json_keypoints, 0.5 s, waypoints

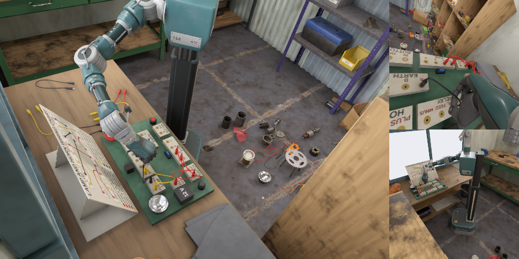R 567 -15 849, 0 0 -100, -8 100 0, 0, tips 17 40 106, 19 50 108, 7 44 66, -10 41 59, -21 40 53. Base. Camera 1211 182 1791, -67 -3 -74, -19 97 14
{"arm": {"points": [567.3, -14.7, 968.6, 567.8, -24.9, 848.6, 566.2, -4.9, 848.6], "thumb": [17.4, 39.5, 106.2], "index": [19.3, 50.1, 107.5], "middle": [6.5, 43.8, 65.6], "ring": [-9.6, 40.6, 58.6], "little": [-21.3, 40.4, 53.0]}, "base": [0.0, 0.0, 0.000]}

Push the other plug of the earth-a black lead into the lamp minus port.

{"arm": {"points": [574.9, -16.2, 979.5, 575.4, -26.6, 859.6, 573.7, -6.4, 859.5], "thumb": [17.5, 43.2, 104.1], "index": [19.9, 46.4, 105.5], "middle": [6.5, 44.8, 64.5], "ring": [-10.6, 41.6, 57.6], "little": [-21.1, 40.6, 52.7]}, "base": [-0.1, 0.0, 0.000]}
